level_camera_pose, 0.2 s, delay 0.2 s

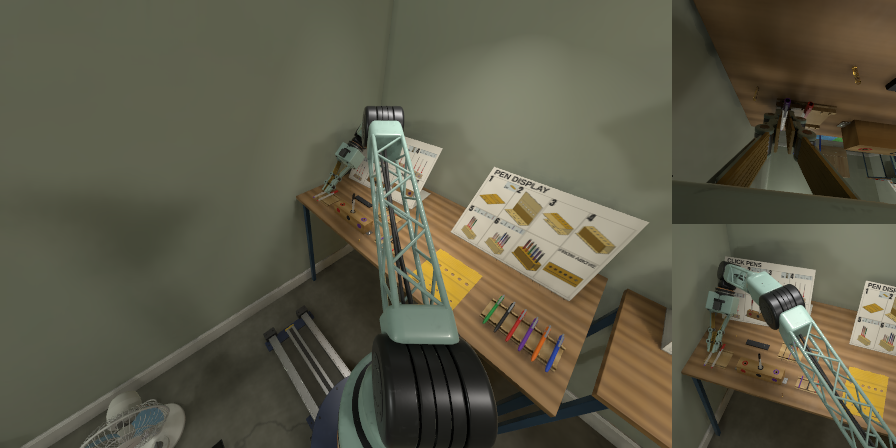R -44 650 1001, -57 68 -46, 63 0 -78, 8. Camera 684, 0 67 74, 100 0 0
R489663500443568454563500422008

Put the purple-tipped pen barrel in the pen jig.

R489657500444569455563500422000
